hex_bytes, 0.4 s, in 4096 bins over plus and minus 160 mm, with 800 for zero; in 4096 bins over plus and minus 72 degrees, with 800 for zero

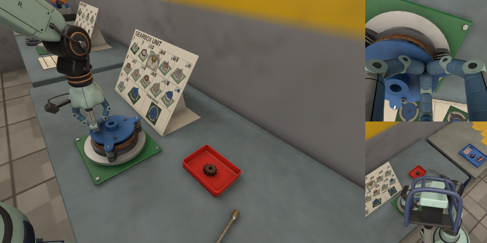R -258 380 445, 0 100 0, -40 0 91, 5, tips 0 -12 132, 8 5 133, -9 5 133. Base. Camera 465, 2 62 78, 100 -3 0

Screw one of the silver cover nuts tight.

8007FF7F8800800800FFF8008127E57D97EB7D28257F07D3800800800
